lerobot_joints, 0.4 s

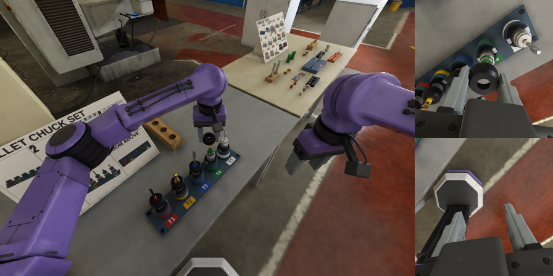R joints 154 68 50 131 -24 -113 82, 356 -248 1103, 1 0 -100, 19 -98 0, 59. L joints 90 13 103 82 -45 -130 117, 505 -6 1047, -1 0 -100, 3 -100 0, 43. Torso joints 759. Base. Head 0 49. Camera 129 -1 1472, 66 0 -75, 0 -100 0
{"right_j1.pos": 154.0, "right_j2.pos": 68.2, "right_j3.pos": 49.8, "right_j4.pos": 130.8, "right_j5.pos": -24.1, "right_j6.pos": -113.3, "right_j7.pos": 81.5, "right_grip.pos": 63, "left_j1.pos": 89.9, "left_j2.pos": 13.4, "left_j3.pos": 103.4, "left_j4.pos": 81.9, "left_j5.pos": -44.6, "left_j6.pos": -130.2, "left_j7.pos": 117.4, "left_grip.pos": 46, "t1.pos": 758.8, "forward.pos": 0.0, "left.pos": 0.0, "turn_left.pos": 0.0, "pan.pos": -0.1, "tilt.pos": 48.7}

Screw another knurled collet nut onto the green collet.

{"right_j1.pos": 154.0, "right_j2.pos": 68.3, "right_j3.pos": 49.8, "right_j4.pos": 130.9, "right_j5.pos": -24.1, "right_j6.pos": -113.3, "right_j7.pos": 81.5, "right_grip.pos": 63, "left_j1.pos": 89.0, "left_j2.pos": 12.5, "left_j3.pos": 102.9, "left_j4.pos": 82.0, "left_j5.pos": -46.4, "left_j6.pos": -128.6, "left_j7.pos": 117.0, "left_grip.pos": 35, "t1.pos": 758.8, "forward.pos": -0.1, "left.pos": 0.0, "turn_left.pos": 0.0, "pan.pos": -0.1, "tilt.pos": 48.7}
